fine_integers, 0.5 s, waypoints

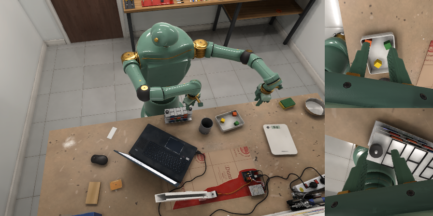R 436 84 907, 0 0 -100, 47 -88 1, 40. L 553 484 980, 0 0 -100, 95 -30 0, 31. Base. Camera 1082 -277 2036, -51 13 -85, 25 97 0
43566,8402,90696,30454,7523,47,4040,55274,48373,98022,-25302,-18619,25,3077,0,0,0

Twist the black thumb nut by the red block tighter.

43218,5050,92001,26400,17020,-37,4040,55192,48345,98045,-25255,-18507,-136,3077,-3,2,3
